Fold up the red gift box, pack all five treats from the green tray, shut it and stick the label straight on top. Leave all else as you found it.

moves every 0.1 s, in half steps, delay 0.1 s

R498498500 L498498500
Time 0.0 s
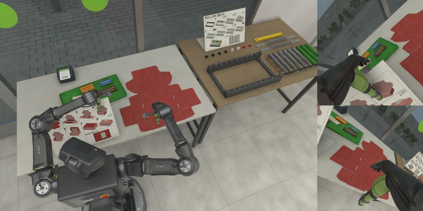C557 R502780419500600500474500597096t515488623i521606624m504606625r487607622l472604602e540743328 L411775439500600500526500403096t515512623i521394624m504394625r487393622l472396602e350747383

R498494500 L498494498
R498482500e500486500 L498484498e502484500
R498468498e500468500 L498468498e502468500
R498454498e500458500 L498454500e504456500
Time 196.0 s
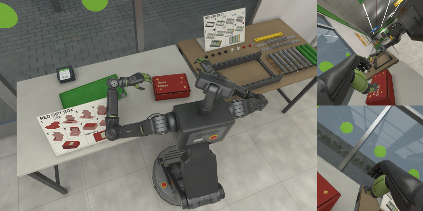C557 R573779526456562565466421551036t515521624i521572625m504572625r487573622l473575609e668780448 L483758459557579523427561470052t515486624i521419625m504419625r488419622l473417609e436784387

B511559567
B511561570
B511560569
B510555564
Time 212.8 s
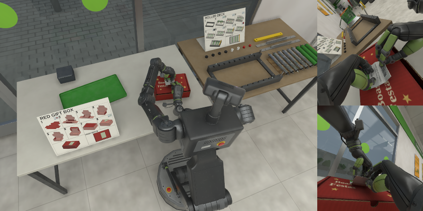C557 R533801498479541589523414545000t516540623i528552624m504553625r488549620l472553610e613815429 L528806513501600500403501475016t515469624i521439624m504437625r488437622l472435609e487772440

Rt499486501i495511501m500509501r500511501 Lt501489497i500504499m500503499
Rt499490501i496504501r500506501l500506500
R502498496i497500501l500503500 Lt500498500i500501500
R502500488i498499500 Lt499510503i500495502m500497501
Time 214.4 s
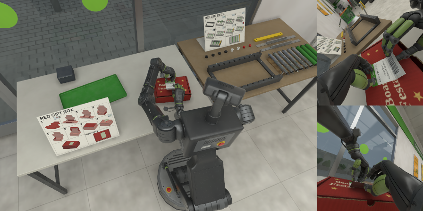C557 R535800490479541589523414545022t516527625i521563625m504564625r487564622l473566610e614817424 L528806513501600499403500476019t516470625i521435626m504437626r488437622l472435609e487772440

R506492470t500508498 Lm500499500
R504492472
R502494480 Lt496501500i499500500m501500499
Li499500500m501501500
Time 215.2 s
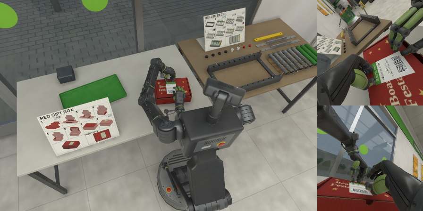C557 R536800484479541589523414545016t515532624i521563625m504564625r487564622l473566610e615818422 L528806513501600499403500476018t515470624i521437626m504437625r488437622l472435609e488772440

R502498466490490480500t501506499i500497499m500498499
R502498438482482464500t500504500i500496500m500495500r500495500l500495500
R502504424478480456500 Li500501500
R500514428480480458500i500497501e514506474
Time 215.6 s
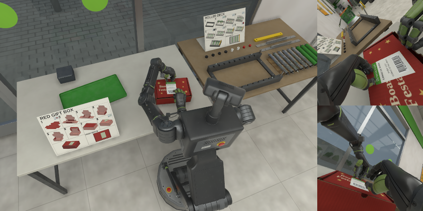C557 R536800475480552583503416554010t515535624i521560625m504561625r487560622l473562610e618819419 L528806513501600499403500475018t515470624i521437626m504437625r488437622l472435609e488772440

R502536448488488474500t500505498i500498499m500499499e518504480 Lt498500500
R504556472t501500500i500499500m500499500e522504484
R506562494t501506498i500496499m500497499e522502492
R504552508t501512496i500493498m500496499 L498506496500502500500
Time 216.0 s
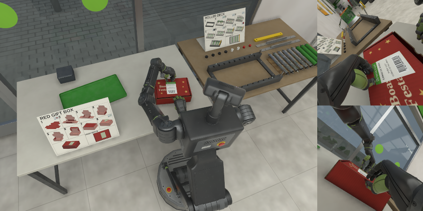C557 R537811465483561577486421560005t516537623i521557625m504558625r487559622l473561610e623820414 L528806513501600499403501475018t514470624i521437626m504437625r488437622l472435609e488772440

R500532516t501516494i500491497m500495498 L500504484500506500500
R496512520t499494502i500504501m500502501 L504502470500508502500t499503500i501497499m500497500r500497500l500497500
R496500516 L508502456t501504501
R498496512 L510504446t502505501i501496500
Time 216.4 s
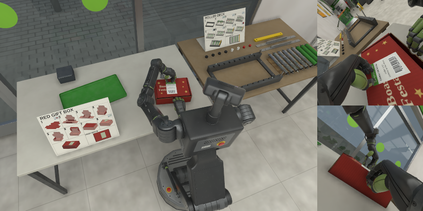C557 R536815469483561577486421560000t515542622i521556625m504556624r487559622l473561610e624820415 L529806510500600500402500479019t512470624i521436625m504436625r488435622l472433609e486773439

R502496510 L510502438t502504501i500498501e464530464
R504500512 L512504432t503504501e464528462
R502500512m499505502r500502500 L510502438t503501500i499501500m501500500
R500498508 L508500444
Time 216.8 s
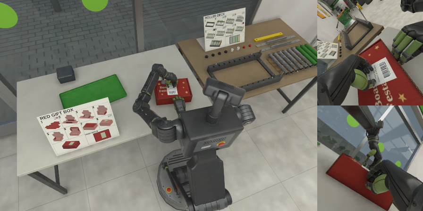C557 R536815471483561577486421560006t515536624i521558625m504556624r487558622l473561610e624820416 L531806496500600500402500479025t514474625i521433626m504434625r488434622l472432609e478780430

Rm499505502 L506502448t502499499
L504502454
L502502472t500499500
Rm500504501
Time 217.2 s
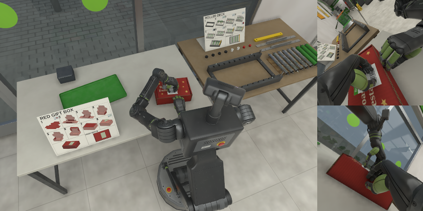C557 R536815472483561577486421560007t515536624i521558625m504558625r487559621l473561610e624820417 L532807487500600500402500479024t516473624i521434625m504434625r488434622l472432609e474783425

Rm500504501 L502500498i500499500
hold
R502498496m500504502
R502498484 L500496500t500499500
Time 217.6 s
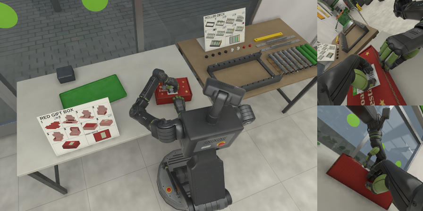C557 R536815472483561577486421560008t515536624i521558625m504558625r487559621l473561610e624820417 L532807487500600500402500479024t515473624i521434625m504434625r488434622l472432609e474783425

R504486474500496500500t500496500i500503500m500507501r500503500l500504500 L500490500
R512442478498482500500m500502499e526496514 L502480500
R526404492498470500500t500492500i500507500m500504499r500507500l500507500e548486542 L500466498t500507500i500493500m500493500r500493500l500492500
R552400520498464498500t500491500i500509500m500505499r500509500l500508500e580472564 L484440500500492500500t500508500m500492500r500492500
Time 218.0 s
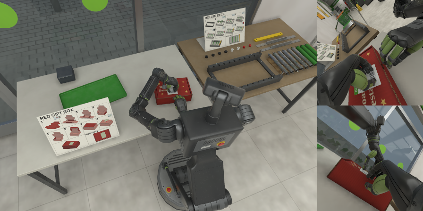C557 R537807468476562575481422559015t515532624i521561625m504564626r487562621l473564610e626820417 L532804487500600499402500479023t515472624i521433625m504434625r488434622l472432609e474783425

R572418542498464498500e610454576 L462422502500484500500t500506500m500494500r500494500
R582438562500466500500t500486500i500514500m500513500r500512500l500513500e636428578 L430434498500480500500t500512500i500489500m500488500r500488500l500489500
R584452572500468500500t500494500i500506500m500506500r500506500l500507500e650404568 L406458490500480500500t500506500i500495500m500495500r500494500l500495500
R588458574498468500500t500485500i500515500m500515500r500514500l500515499e656378552 L390468488500480500500t500516500i500485500m500485500r500486500l501489499
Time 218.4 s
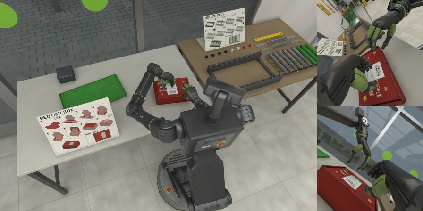C557 R552792478459563566466422553039t515520624i521574625m504574625r487574621l473576610e648810432 L521791487500600500405500468047t515484625i521422625m504422625r488421622l472419610e468777425

R590458574498468500500t500495500i500505500m500505500r500505500l500505499e648362528 L386468490500480500500t500504500i500496500m500496500r500496500l500496499
R592458574498468500500t500485500i500515500m500515500r500515500l500514498e630358502 L390464492500480500500t500514500i500486500m500486500r500487500l501490498
R584464568498472500500t500483500i500516500m500517500r500516500l499514496e596376486 L406466492500482500500t500516500i500488501m500485500r500486499l500488496
R552478540498484500500 L444478494r500486499
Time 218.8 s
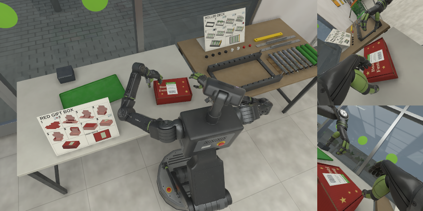C557 R571783493445564554454423544065t515507624i521588626m504587626r487587622l472591608e679782438 L497784486501600500411500454072t515496625i521409626m504409626r488409622l473409608e458773416

R518492512r500508500 Li500493499l499492497
Lr500497500
Ll500498499
L500498498
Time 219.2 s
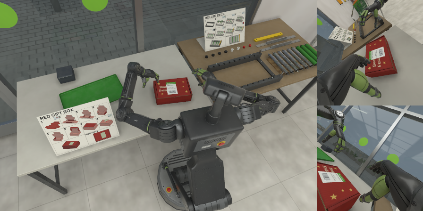C557 R575782497443564551452424543088t515495624i521598625m504599625r487599622l472596606e686773437 L493782485501600500412500452093t515508624i521399625m504399626r488398621l472400605e455771414

hold
R498498496
L498498498
hold
hold
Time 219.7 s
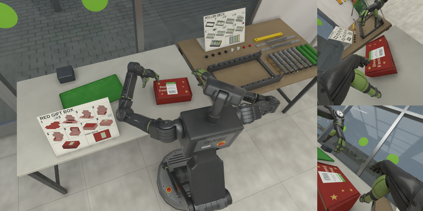C557 R574782496443564551452424543088t515495624i521598625m504599625r487599622l472597606e686773437 L493782485500600500412500452094t515508624i521399625m504399626r488398622l472399604e455770414

hold
hold
hold
hold
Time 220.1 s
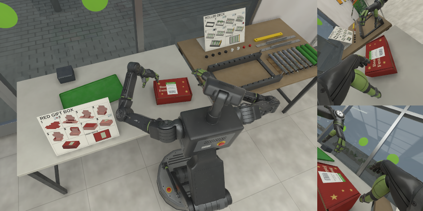C557 R574782496443564551452424543088t515495624i521598625m504599625r487599622l472597606e686773437 L493782485500600500412500452094t515508624i521399625m504399626r488398622l472399604e455770414

hold
hold
hold
hold
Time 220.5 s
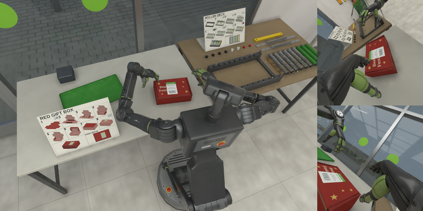C557 R574782497443564551452424543088t515495624i521598625m504599625r487599622l472597606e686773437 L493782485500600500412500452094t515508624i521399625m504399626r488398622l472399604e455770414

done
